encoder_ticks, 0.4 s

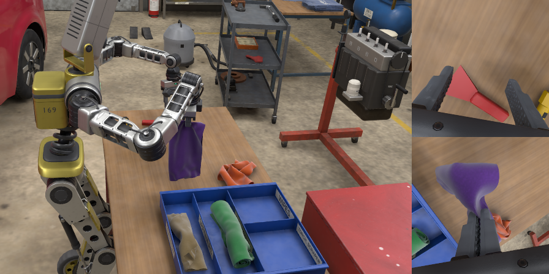R joints 87 53 -64 108 103 -93 -111, 424 -166 302, 7 35 -93, 18 92 36, 3. L joints 84 63 -88 98 94 -80 -41, 458 294 152, 4 -17 -99, -97 -26 1, 70. Torso joints 434. Base. Camera 67 -1705 1130, 24 84 -49, 97 -23 7
3035,2649,1316,3281,3223,990,789,3,3008,2762,1045,3161,3114,1138,1584,70,434,0,0,2048

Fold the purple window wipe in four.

3024,2650,1324,3265,3243,965,686,0,3008,2763,1045,3161,3114,1140,1583,70,434,0,0,2048
